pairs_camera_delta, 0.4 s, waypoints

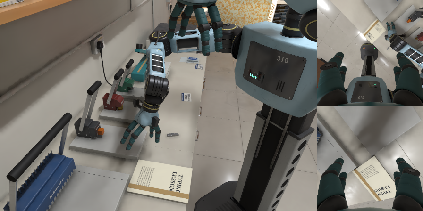R -65 128 861, -26 87 41, 75 -8 66, 112, tips 19 -66 131, 19 66 131, -19 66 131, -19 -66 131. L 81 -155 549, 0 83 56, -54 -47 70, 112, tips 19 66 131, 19 -66 131, -19 -66 131, -19 66 131. Camera 690, 0 -83 -56

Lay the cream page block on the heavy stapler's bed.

R: position x=+51 y=+62 z=-40 rotation rx=+9.1 ry=-17.8 rz=-21.7 thumb thumb_x=+0 thumb_y=+0 thumb_z=+0 index index_x=+0 index_y=+0 index_z=+0 middle middle_x=+0 middle_y=+0 middle_z=+0 ring ring_x=+0 ring_y=+0 ring_z=+0 | L: position x=+0 y=+0 z=+0 rotation rx=+0.1 ry=+0.0 rz=+0.1
